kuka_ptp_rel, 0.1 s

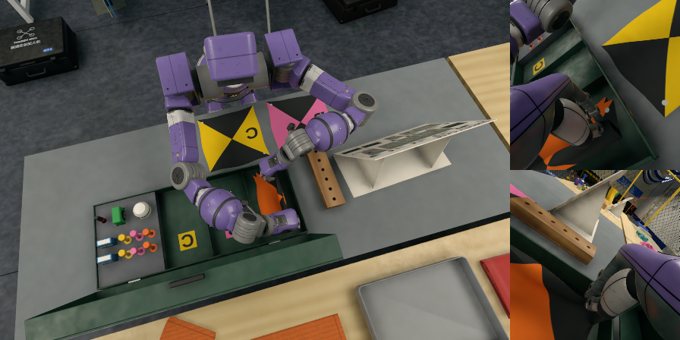R joints 108 11 -50 61 95 -78 -51, 614 63 64, 0 24 -97, -2 97 24, 0, tips 15 39 124, 21 50 126, 2 47 124, -13 47 122. L joints 119 45 -72 120 99 -77 -15, 423 61 64, 0 16 -99, -1 99 16, 0, tips 17 -46 121, 23 -60 125, 5 -58 125, -12 -54 122. Torso joints 259. Base. Camera 784 -80 1022, -37 8 -93, 25 97 -2

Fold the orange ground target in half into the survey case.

R: PTP_REL {A1 -0.47, A2 -0.75, A3 -0.06, A4 -0.59, A5 -0.28, A6 0.71, A7 -0.44}
L: PTP_REL {A1 -0.61, A2 0.93, A3 -0.19, A4 0.41, A5 -0.50, A6 0.09, A7 -0.70}
